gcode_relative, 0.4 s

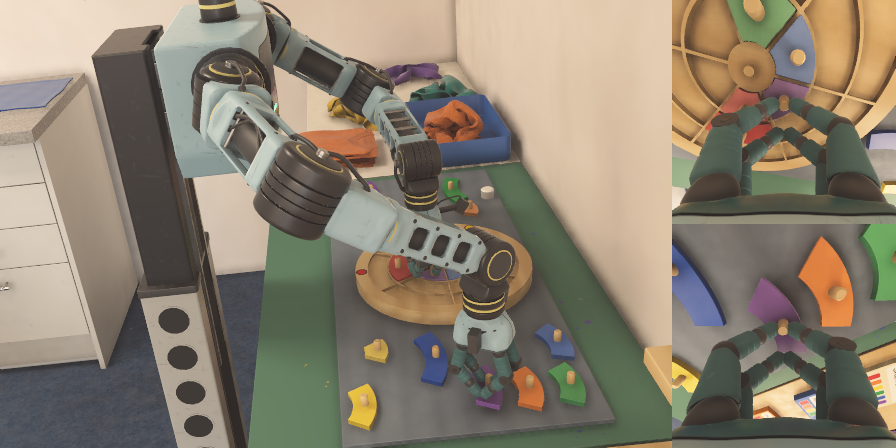R 406 -390 46, 0 0 -100, 86 -51 0, 6, tips 19 -12 130, 19 11 130, -19 6 128, -19 -6 128. L 363 -53 59, -1 1 -100, 25 -97 -1, 8, tips 19 12 131, 19 -12 131, -19 -7 129, -19 7 129. Base. Camera 218 -1324 812, -1 89 -45, 99 -4 -10

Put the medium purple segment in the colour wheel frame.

T1 G91 G1 X-0.5 Y-0.4 Z18.8 A0.0 B-0.1 C-0.5 S0.0
T1 M100 (thumb) 0.0 -1.5 1.7
T1 M100 (index) 0.0 1.9 2.5
T1 M100 (middle) 0.0 2.5 2.1
T1 M100 (ring) 0.0 -3.5 2.5
T2 G91 G1 X0.4 Y-1.0 Z15.5 A0.0 B0.0 C0.0 S17.3
T2 M100 (thumb) 0.0 5.0 0.1
T2 M100 (index) 0.0 -6.6 0.4
T2 M100 (middle) 0.0 -4.5 1.8
T2 M100 (ring) 0.0 4.5 1.7
